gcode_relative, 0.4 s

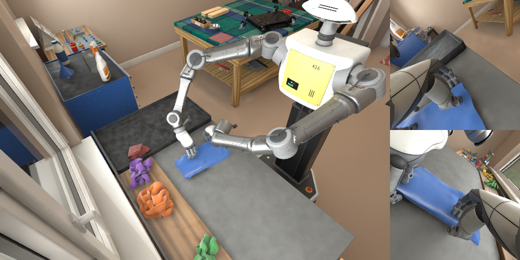R 616 -281 20, 0 4 -100, 8 100 4, 30, tips 15 28 134, 24 74 135, 7 73 135, -11 74 132. L 452 -273 19, 0 -2 -100, 4 100 -2, 30, tips 15 -28 134, 25 -74 136, 6 -74 135, -12 -74 131. Base. Camera 1027 448 1061, -37 -59 -72, -81 59 -7

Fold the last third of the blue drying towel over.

T1 G91 G1 X-0.7 Y0.2 Z-2.4 A0.0 B0.0 C0.0 S29.7
T2 G91 G1 X-0.1 Y0.0 Z-2.5 A0.0 B0.0 C0.0 S29.7
